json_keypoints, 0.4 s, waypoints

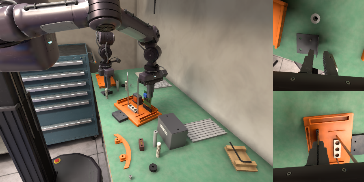R 560 -89 930, -2 -1 -100, -90 -44 3, 1. L 354 152 884, 0 0 -100, 43 -90 0, 20. Base. Camera 373 -787 1329, 15 87 -46, 99 -17 0
{"right": {"points": [562.7, -87.6, 1050.0, 569.0, -84.6, 929.8, 550.3, -93.7, 930.4]}, "left": {"points": [354.4, 152.4, 1003.6, 362.6, 134.1, 883.6, 345.6, 170.4, 883.6]}, "base": [0.0, 0.0, 0.000]}

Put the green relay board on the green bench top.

{"right": {"points": [632.3, -206.2, 1064.0, 674.9, -191.4, 952.3, 656.8, -197.5, 946.4]}, "left": {"points": [356.9, 150.7, 1016.2, 365.0, 132.4, 896.2, 348.0, 168.7, 896.2]}, "base": [-0.1, 0.0, 0.000]}
